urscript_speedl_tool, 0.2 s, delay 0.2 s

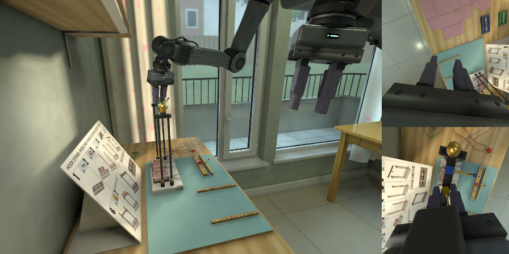R -136 128 805, -19 95 27, 82 0 57, 21. L 206 68 339, -15 99 -6, -96 -13 25, 34. Base. Camera 472, -1 30 96, 100 2 0

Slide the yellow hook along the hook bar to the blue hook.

speedl(in_tool([0.000, 0.000, 0.000, 0.00, 0.00, 0.00]), a=5) # right
rq_move(255) # right
speedl(in_tool([0.000, 0.000, 0.000, 0.00, 0.00, 0.00]), a=5) # left
rq_move(163) # left
set_base([0.000, 0.000, 0.00])
